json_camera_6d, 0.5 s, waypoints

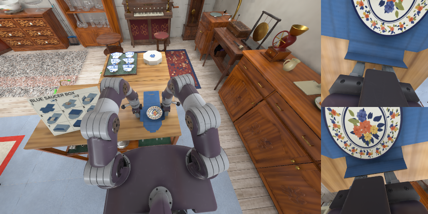R 46 42 914, 0 55 83, -8 -83 55, 47. L -187 53 905, 0 55 83, 8 83 -55, 47. Base. Camera 799, 0 -55 -83
{"right": {"position": [0.046, 0.042, 0.914], "rotation": [-0.997, 0.065, -0.042, -0.077, -0.831, 0.551], "gripper": 0.047}, "left": {"position": [-0.187, 0.053, 0.905], "rotation": [0.997, -0.065, 0.044, 0.079, 0.830, -0.552], "gripper": 0.047}, "base": [0.000, 0.000, 0.000]}

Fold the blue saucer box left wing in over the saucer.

{"right": {"position": [0.046, 0.042, 0.914], "rotation": [-0.997, 0.064, -0.042, -0.077, -0.831, 0.550], "gripper": 0.047}, "left": {"position": [-0.178, 0.050, 0.900], "rotation": [0.997, -0.065, 0.044, 0.079, 0.830, -0.552], "gripper": 0.047}, "base": [0.000, 0.000, 0.000]}
